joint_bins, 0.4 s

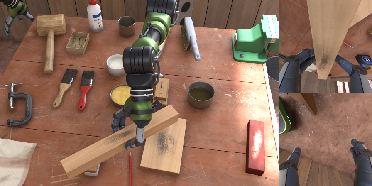R joints 8 37 41 0 -112 0, 614 -291 763, 10 -1 -99, 99 -13 10, 126, tips 0 -75 146, 12 74 147, -12 74 147. L joints 40 41 69 -13 -67 -127, 650 671 998, 41 -6 -91, 11 99 -2, 36, tips 0 26 144, 12 -27 146, -12 -27 146. Torso joints 636. Camera 897 1077 1765, -38 -51 -77, -80 60 -1

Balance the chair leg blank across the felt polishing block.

128 128 129 128 128 128 255 128 128 128 128 128 128 128 128 128 113 155 63 129 167 130 42 128 128 128 128 128 128 128 128 128 128
